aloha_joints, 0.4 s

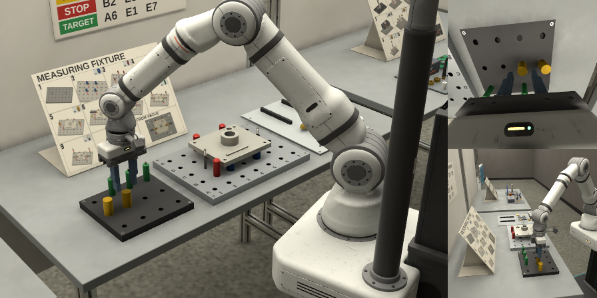R joints -17 37 96 0 47 32, 602 171 89, 0 0 -100, 26 97 0, 38. Torso joints 535. Camera -390 1185 949, 49 -72 -48, -83 -56 0
[-0.304, 0.654, 1.674, 0.008, 0.814, 0.557, 0.34, 0.535]

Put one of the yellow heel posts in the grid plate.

[-0.304, 0.694, 1.683, 0.008, 0.766, 0.557, 0.34, 0.535]
